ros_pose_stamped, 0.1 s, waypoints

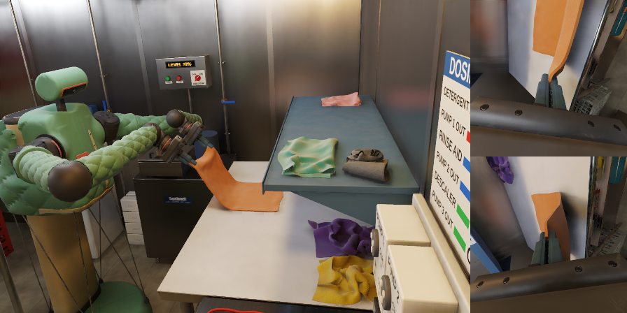R 665 -9 1094, 75 13 -65, -64 -11 -76, 3. L 649 227 1084, 76 0 -65, -65 1 -76, 3. Base. Camera 1306 -1340 1646, -30 89 -34, 95 30 -8
right_pose: {position: {x: 0.6651, y: -0.0086, z: 1.0936}, orientation: {x: -0.695, y: 0.585, z: -0.269, w: 0.321}}
right_gripper: {position: 0.0028}
left_pose: {position: {x: 0.6488, y: 0.2272, z: 1.0843}, orientation: {x: -0.640, y: 0.644, z: -0.296, w: 0.297}}
left_gripper: {position: 0.0028}
base: {forward: 0.0000, left: 0.0000, turn_left: 0.000}

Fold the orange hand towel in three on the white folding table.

right_pose: {position: {x: 0.6598, y: -0.0090, z: 1.1489}, orientation: {x: -0.691, y: 0.583, z: -0.275, w: 0.327}}
right_gripper: {position: 0.0011}
left_pose: {position: {x: 0.6420, y: 0.2278, z: 1.1361}, orientation: {x: -0.639, y: 0.642, z: -0.299, w: 0.302}}
left_gripper: {position: 0.0011}
base: {forward: -0.0008, left: -0.0003, turn_left: 0.000}
